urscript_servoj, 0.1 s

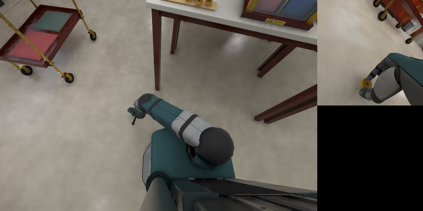R joints -46 109 59 -25 -2, 419 395 35, 2 -1 -100, 67 74 1, 11, tips 15 28 124, 15 63 125, 7 44 64. Torso joints 244. Base. Head 0 66. Camera 0 173 1172, 41 0 -91, 0 -100 0
servoj([-0.8064, 1.9017, 1.0293, -0.4412, -0.0379])
rq_move(227)
set_thumb([0.015, 0.028, 0.124])
set_index([0.015, 0.063, 0.125])
set_middle([0.007, 0.044, 0.064])
set_torso([0.244])
set_base([0.000, 0.000, 0.0000])
set_head([-0.0015, 1.1509])

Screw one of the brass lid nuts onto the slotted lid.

servoj([-0.8058, 1.9197, 1.0032, -0.4337, -0.0383])
rq_move(255)
set_thumb([0.016, 0.044, 0.120])
set_index([0.017, 0.049, 0.120])
set_middle([0.007, 0.045, 0.063])
set_torso([0.269])
